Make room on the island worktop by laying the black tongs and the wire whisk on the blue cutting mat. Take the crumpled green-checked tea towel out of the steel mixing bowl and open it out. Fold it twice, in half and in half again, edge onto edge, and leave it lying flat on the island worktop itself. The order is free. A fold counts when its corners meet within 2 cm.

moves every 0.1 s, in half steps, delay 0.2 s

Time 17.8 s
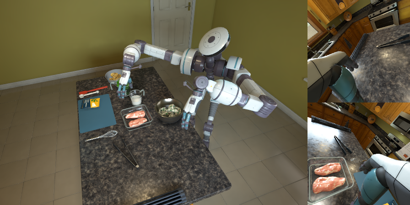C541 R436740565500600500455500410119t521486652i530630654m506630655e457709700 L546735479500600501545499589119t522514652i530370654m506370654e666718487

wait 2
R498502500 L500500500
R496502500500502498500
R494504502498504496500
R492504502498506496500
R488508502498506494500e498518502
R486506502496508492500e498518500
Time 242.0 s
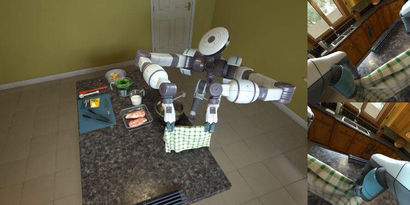C541 R520736464500600497484497401000t521541654i530562655m511562654e471683595 L577738457501600498517502599000t521457653i529439654m508438654e696698495

R574498560502544500500e534446492 L550502478502542500500
R578500558502544502500e538456480 L546502478502544500500
R582500558504542502500e536480464 L542504480502544502500
R584500556504542500500e542484456 L540502482502542502500
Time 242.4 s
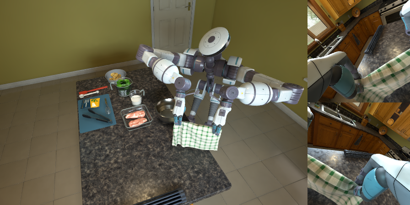C541 R535736477499600497454497411000t521541654i530561655m511562654e477673594 L587738452500600498547502588000t521458653i529439654m508438654e712704500

R588500554504544500500m496487493e556470452 L536500484502542502500
R592500552502544500500e570460448 L532502486500544500500
R594498550504544502500e580458446 L532502488500544500500
R596502548504544502500e588462442 L528502490502544500500
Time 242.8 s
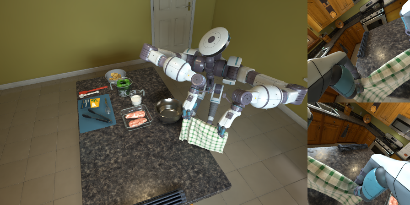C541 R553736488499600497429497430000t520541654i530561654m509563655e487668585 L595738449499600498572502570000t520458653i529439654m508438654e721708504

R596502542504542500500e592466442 L526502490502542502500
R590500536504538500500e588472448 L520502494502538502500
R582500532504534500500e582482452 L518502498502534500500
R568500526504530500500e570486462 L514500502502528500500
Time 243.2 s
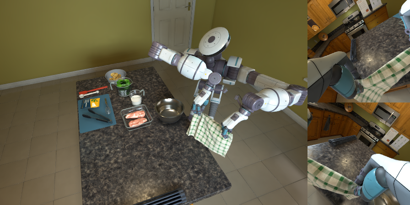C541 R574736498498600498410497457000t520541654i530561654m508563655e504660575 L601738447498600499590503543000t520458653i529440654m508438654e725711506

R554500520504522500500 L508500502500522500500
R536500512504514500500 L506500500500514500500
R522500506502510500500 L502500502502508500500
R510500502 L500500502502504500500
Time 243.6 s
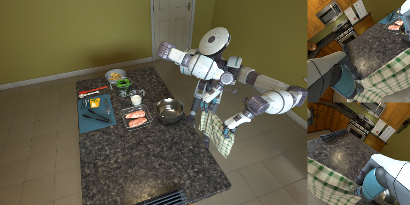C541 R584736502497600499405497470000t519541654i530561654m508563655e516658569 L603738447498600499596503529000t520458653i529440654m508438654e725713506

R504500502
L500500500
hold
hold
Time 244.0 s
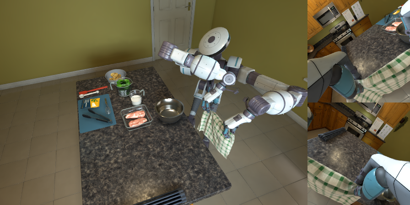C541 R585736502497600499404497472000t519541654i530561654m508563655e517658568 L603738447498600500596502528000t520458653i529440654m508438654e725713506

hold
hold
hold
hold
